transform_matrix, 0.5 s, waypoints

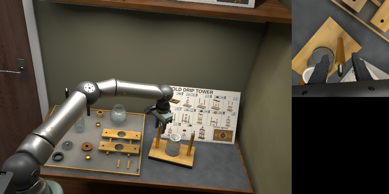R 521 -476 943, 0 0 -100, 79 61 0, 40. Base. Camera -553 -370 1910, 81 -2 -59, 4 -100 8
matrix: -0.609 0.793 0.000 0.521 0.793 0.609 0.002 -0.476 0.001 0.001 -1.000 0.943; gripper: 0.040
base: 0.000 0.000 0.000

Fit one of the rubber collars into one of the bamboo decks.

matrix: -0.944 0.329 0.003 0.518 0.329 0.944 0.001 -0.463 -0.003 0.002 -1.000 1.006; gripper: 0.044
